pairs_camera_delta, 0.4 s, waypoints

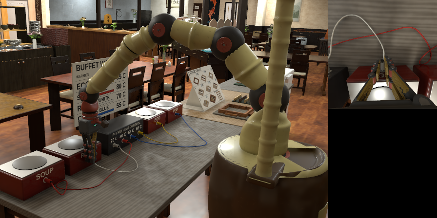R -306 207 1444, -2 96 27, -48 23 -84, 12. Base. Camera 674, 4 -96 -28

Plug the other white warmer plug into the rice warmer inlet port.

position x=-10 y=-4 z=+5 rotation rx=+0.6 ry=-0.2 rz=+0.8 grip=-12 | base forward=+0 left=+1 turn_left=+0.0
